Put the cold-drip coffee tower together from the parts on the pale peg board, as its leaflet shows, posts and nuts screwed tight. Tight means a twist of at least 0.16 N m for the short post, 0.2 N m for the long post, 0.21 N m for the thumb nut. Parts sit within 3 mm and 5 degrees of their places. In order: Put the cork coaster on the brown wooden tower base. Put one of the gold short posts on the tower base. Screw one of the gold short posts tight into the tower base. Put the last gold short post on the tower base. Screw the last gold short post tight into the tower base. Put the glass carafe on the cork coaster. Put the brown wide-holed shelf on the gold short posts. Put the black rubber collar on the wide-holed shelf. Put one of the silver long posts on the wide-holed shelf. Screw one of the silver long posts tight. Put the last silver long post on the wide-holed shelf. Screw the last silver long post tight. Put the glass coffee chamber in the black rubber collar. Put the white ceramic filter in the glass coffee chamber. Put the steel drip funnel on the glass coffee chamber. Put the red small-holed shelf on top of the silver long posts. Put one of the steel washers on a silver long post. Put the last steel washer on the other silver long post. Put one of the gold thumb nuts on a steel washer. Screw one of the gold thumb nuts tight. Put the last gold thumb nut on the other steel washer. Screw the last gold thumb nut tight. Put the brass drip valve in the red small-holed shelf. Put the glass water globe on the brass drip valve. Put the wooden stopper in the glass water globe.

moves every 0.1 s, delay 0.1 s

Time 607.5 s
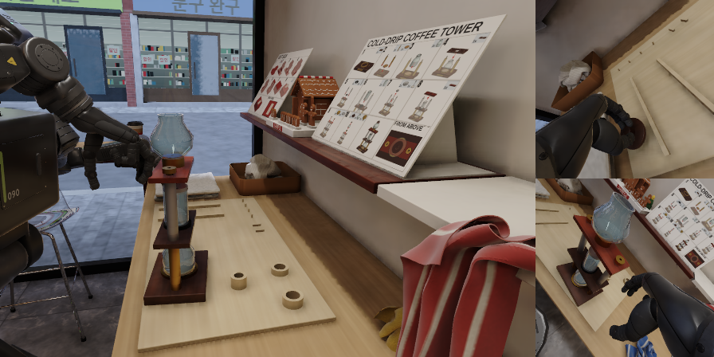C517 R434548410501600500583499556066t515507625i523587626m507587625r490540566l479539559e386510323 L413611590501600500406501467010t516469624i524445625m506441626r490460560l479461554e315577565

L532461466t500488497m500508496r500499497l500500498e528488521
L535461463t500486496i499505498m500509495l500499498e533482524
L534464463t500485495m499510495r500499498e536477524
L535463462t501483495i499506498m499511495l500499499e542473523
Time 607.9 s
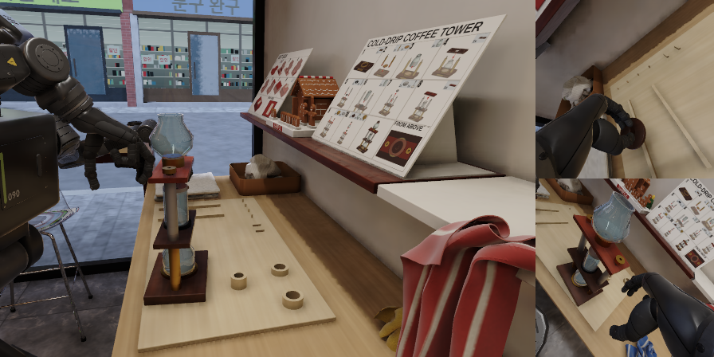C517 R435548410501600500583500556066t515507625i523587626m507587625r490540566l479539559e386510323 L427595575501600500406501467010t516469624i524445625m506441625r490459558l479460552e329570574

L535463462r499499499l500499499e546468521
L535462462t500486496i499504499m500510496e548462518
L536463461t500488497m500509496r500499499l500499499e550456514
L535463461r500499499
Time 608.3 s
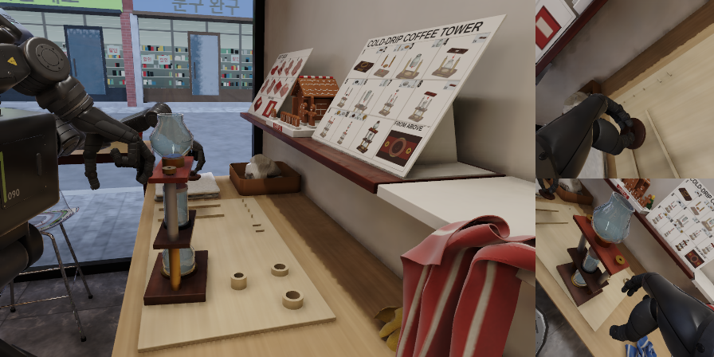C517 R435548410501600500583500556066t515507625i523587626m507587625r490540566l479539559e386510323 L441580559500600500406500467010t516468624i524445625m507441626r490458557l478459551e349554582

L534461461t500489497i499503499
L532460461r500499499
L528460459
L522460456
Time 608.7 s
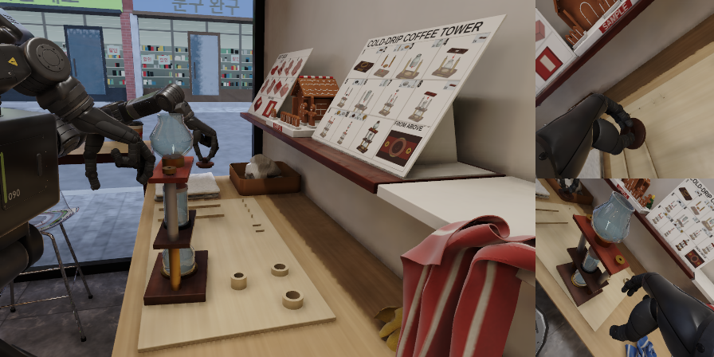C517 R435548409501600500583500556066t515507625i523587626m507587625r490540566l479539559e386510323 L455563542500600500406500467010t516469624i524445625m507441626r490457556l478458551e370533581

L515460453e535456482
L510460451e532457478
L505460452e527460476
L501460451e525462473
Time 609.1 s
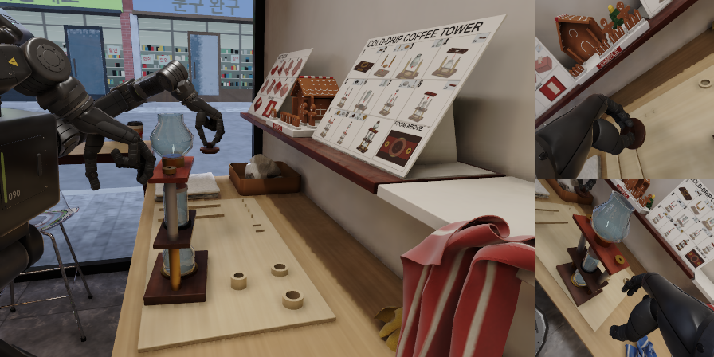C517 R435549409501600500583500556066t515507625i523587626m507587625r490540566l479539559e386510323 L460547522500600500406500467010t516469624i524445625m507441626r490457556l478458551e384515571

L496460451t500487496e521463471
L492462450t500488497e518464469
L491461449t500487496m499510495e515464466
L491462449e514466463
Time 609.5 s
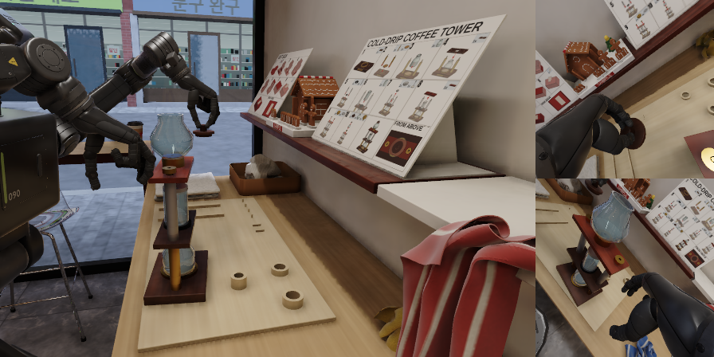C517 R435548409501600500583500556066t515507625i523587626m507587625r490540566l479539559e386510323 L458530501500600500406501467010t516468624i524445625m507441626r490457556l478458551e392499558

L490461450t500488497e511467461
L490462451t500488496e508470460
L490462451t500486495i499504498m499511495e507471457
L491462451t500488497i499502499m499509496e505473454
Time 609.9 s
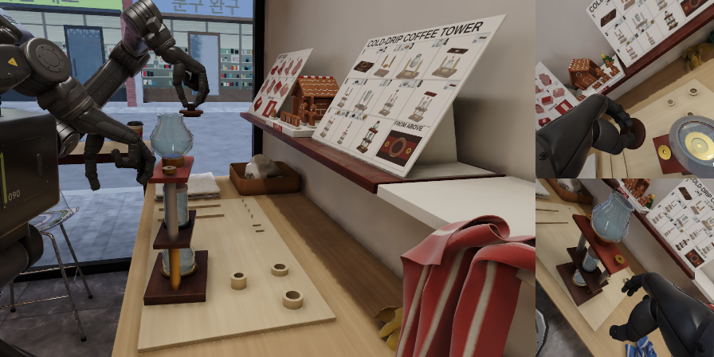C517 R435549409501600500583500556066t515507625i523587626m507587625r490540566l479539559e386510323 L454514479500600501406501467010t516468624i524445625m506441626r490457556l478458551e396486540

L490461451
L490468454
L492488464t499488496i499503499
L494511477m500510495
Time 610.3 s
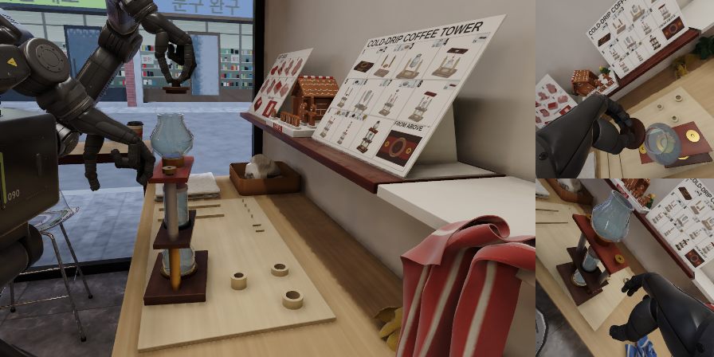C517 R435549409501600500583499556066t515507625i523587626m507587625r490540566l479539559e386510323 L450502460500600501406501467010t516468625i523445625m506441626r490457556l478458551e398477522

L497523490t499487496i499504499
L499522499e502503504
L500514502
L499506501
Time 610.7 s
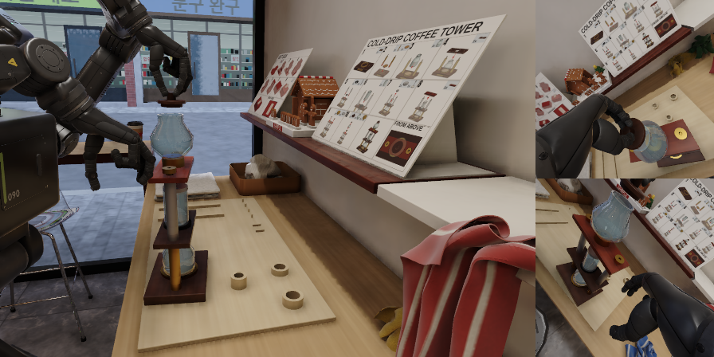C517 R435549409501600500583500556066t515507625i523587626m507587625r490540566l479539559e386510323 L449511457500600500406501467010t516468624i523445625m506442625r490457556l478458551e399479522

Lt499488497i500502499
hold
hold
hold
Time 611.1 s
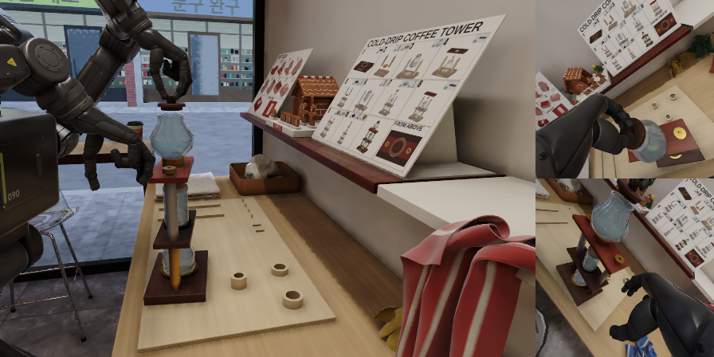C517 R435548409501600500583499556066t515507625i523587626m507587625r490540566l479539559e386510323 L449512456500600500406501467010t516469625i524445625m506442625r490457556l478458551e399479522

hold
L499499502
L498499503
L498499503t499487496i499503499
hold
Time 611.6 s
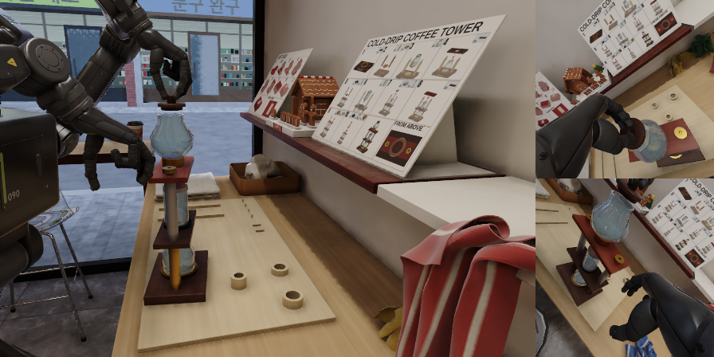C517 R435549409501600500583499556066t515507625i523587626m507587625r490540566l479539559e386510323 L449512457500600500406501467010t516469625i524445625m506442625r490457556l478458551e399479523

hold
L499500501t499486495
L499504499502500500500m500511495
L499509498503500500500
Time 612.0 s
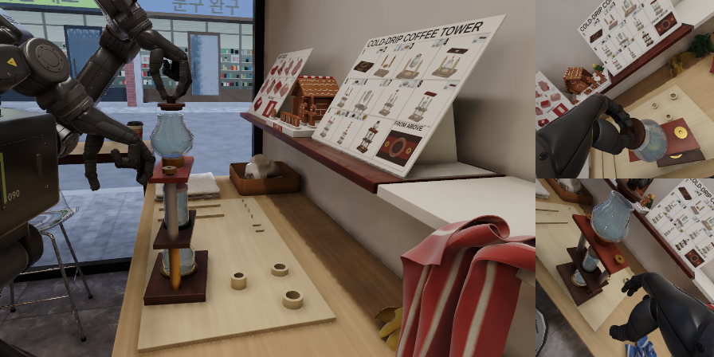C517 R435548409501600500583500556066t515507625i523587626m507587625r490540566l479539559e386510323 L449512457500600501406501467010t516468624i524445625m506441625r490457556l478458551e399479522

L499510498t499486496
L499508500
L499506501500500500500
L499504502
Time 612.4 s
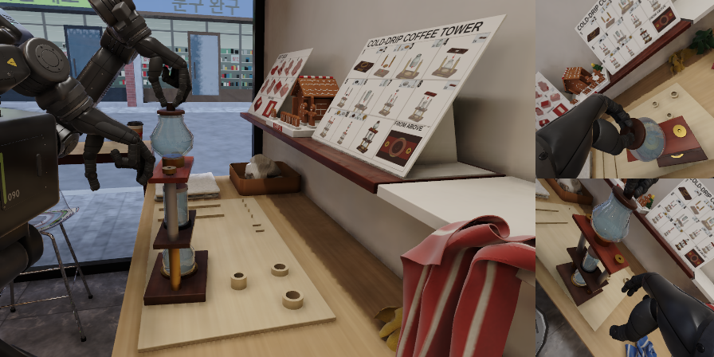C517 R435549409501600500583500556066t515507625i523587626m507587625r490540566l479539559e386510323 L449516456501600503406502467010t515469624i524445625m507442625r490457556l478458551e400479522

L499502501
Lt499484495i499503499
Lt500483494i499504499m499512494
hold
Lt500487496i499503499m499509496
Lt500496499i500501499m499503499
Lt500501500i500499500m500499500
Lt500501500i500498500m500499500
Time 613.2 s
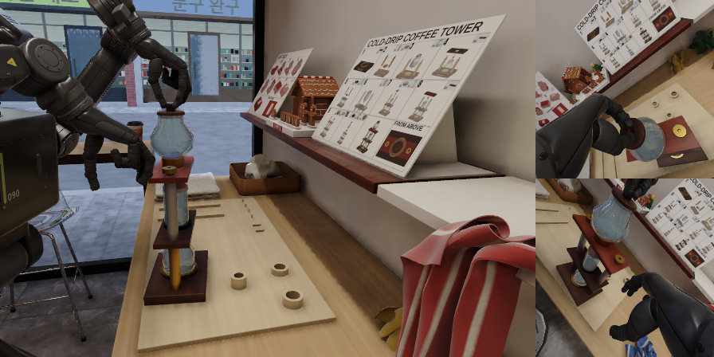C517 R435549409501600500583499556066t515507625i523587626m507587625r490540566l479539559e386510323 L449517456501600503406502467011t516469624i524445625m507441625r490457556l478458551e400479522

Lt500502500i500498500m500498500
Lt500502500i500497500m500498500
Lt500505500i500493500m500493500r500501501l500501501
Lt500508500i500488501m500490500r500501502
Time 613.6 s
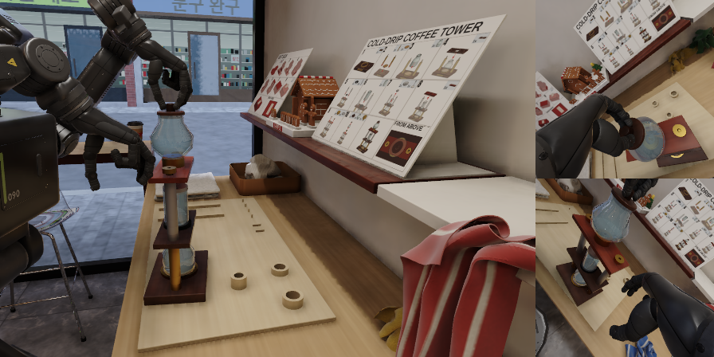C517 R435549409501600500583500556066t515507625i523587626m507587625r490540566l479539559e386510323 L449517456500600503406501467017t516472624i524442625m507438626r490457556l478458551e401479522

Lt500505500i500489501m500493500r500500505l501502505
Lt500501500i500493500r500501504l501501504
Lr500501507l501502504
Lm499500500l501502503
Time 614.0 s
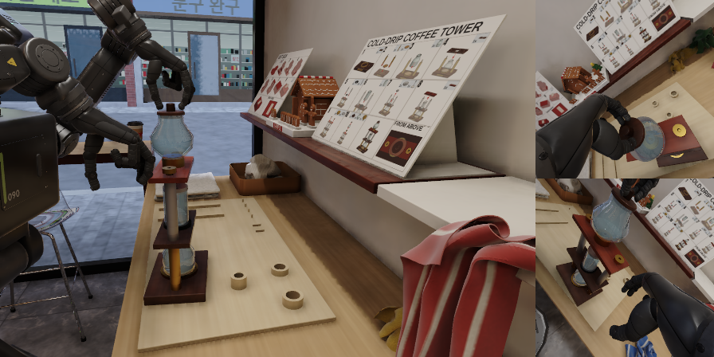C517 R435548409501600500583499556066t515507625i523587626m507587625r490540566l479539559e386510323 L449517456500600503406501467032t516477624i524430625m507430626r490459561l479460555e400479522

L499497502r500501504
L499490501l500500502
L499482501
L499479500
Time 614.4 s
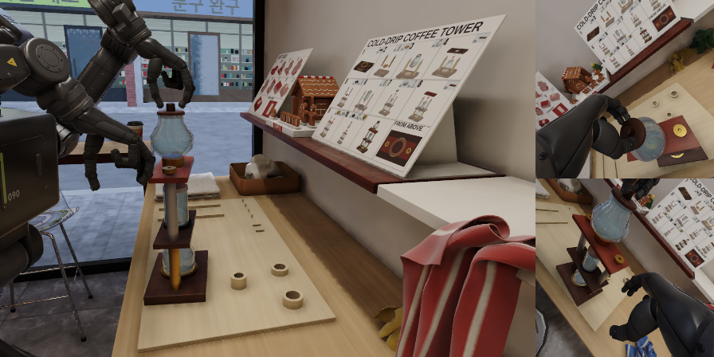C517 R435549409501600500583500556066t515507625i523587626m507587625r490540566l479539559e386510323 L449514456500600503406501467032t516477624i524430625m506430626r490460565l479462558e400479521

L499482500t499500500l500499501
L499488500
L499494501
hold
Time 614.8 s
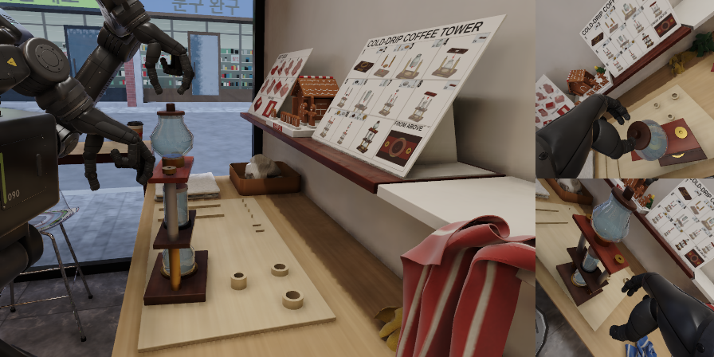C517 R435548409501600500583499556066t515507625i523587626m507587625r490540566l479539559e386510323 L448508456500600503406501467032t515477624i524430625m506430626r490460566l479461559e399478520

hold
R499499490 L499492510
R499500478 L499485518e492498510
R498501467 L498479525e489497514
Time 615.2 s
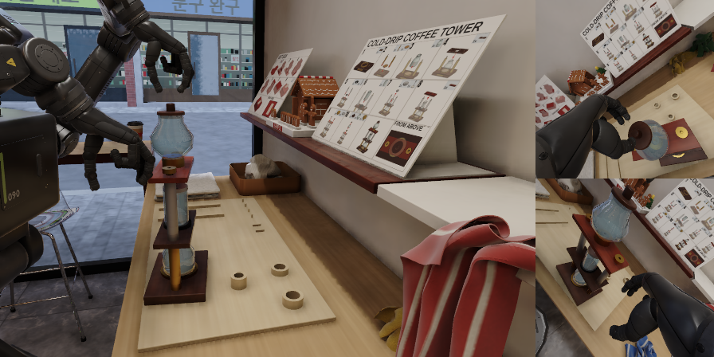C517 R435549406501600500583500555066t515507625i523587626m507587625r490540566l479539559e383513320 L449506458500600503406501467032t515477624i524430625m506430626r490460566l479461559e397477522

R498501463 L498476528
R499500467 L499474531
R500499477 L500475531
R500499488 L501480526
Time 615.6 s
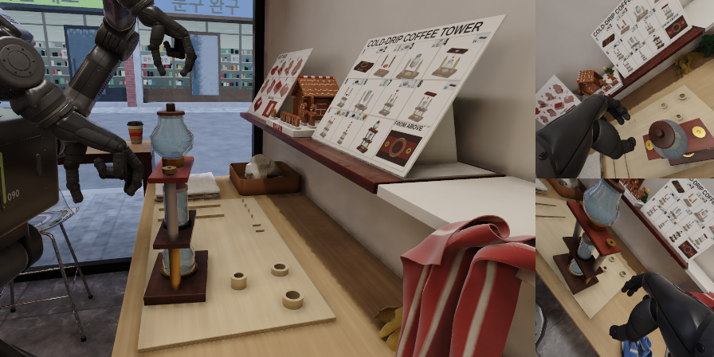C517 R434549392501600500583499556066t515507625i523587626m507587625r490540566l479539559e374522313 L448496470500600503405501467032t515477624i524430625m506430626r490460566l479461559e394477528

R500499496 L501487518
R500499499 L500493509
L499496504
hold
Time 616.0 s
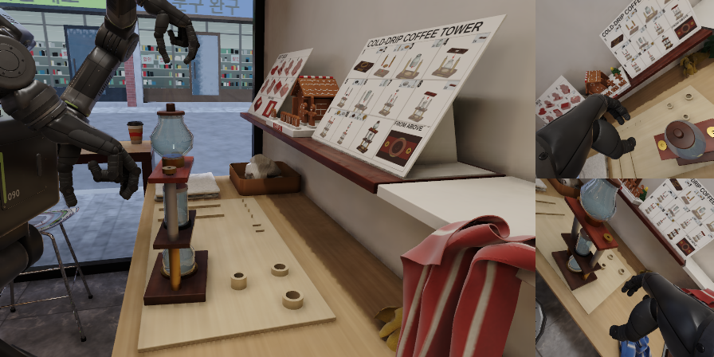C517 R435549389501600500583499556066t515507625i523587626m507587625r490540566l479539559e373523313 L448491476500600503405501467032t515477624i524430625m506430626r490460566l479461559e393478530

hold
hold
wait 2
R500499502
hold
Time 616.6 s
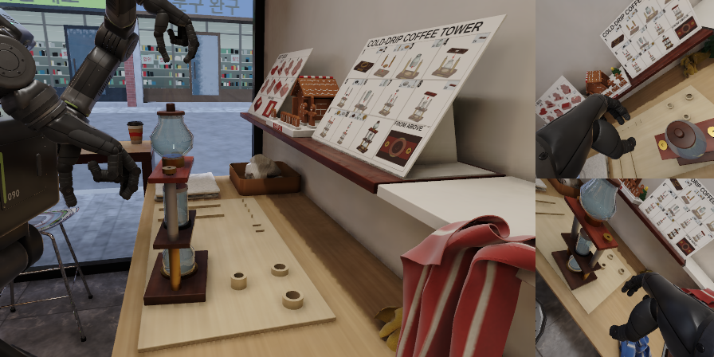C517 R435549389501600500583499556066t515507625i523587626m507587625r490540566l479539559e373523313 L448491476500600503406501467032t515477624i524430625m506430626r490460566l479461559e393477530

hold
hold
hold
hold
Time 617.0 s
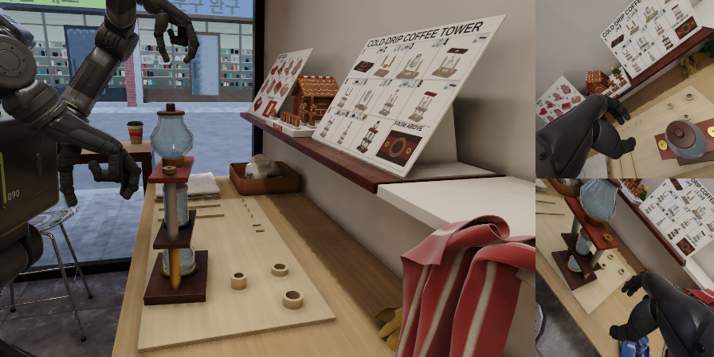C517 R435549389501600500583499556066t515507625i523587626m507587625r490540566l479539559e373523313 L448491476500600503406501467032t515477624i524430625m506430626r490460566l479461559e393477530

hold
R500499501 L500499502
hold
hold
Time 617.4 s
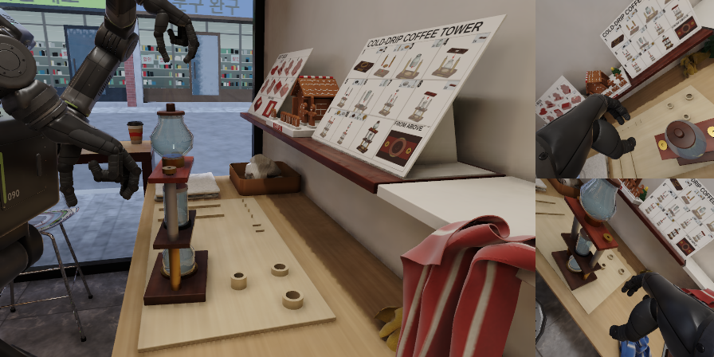C517 R435549389501600500583499556066t515507625i523587626m507587625r490540566l479539559e373523313 L448491476500600503406501467032t515477624i524430625m506430626r490460566l479461559e393477530

done
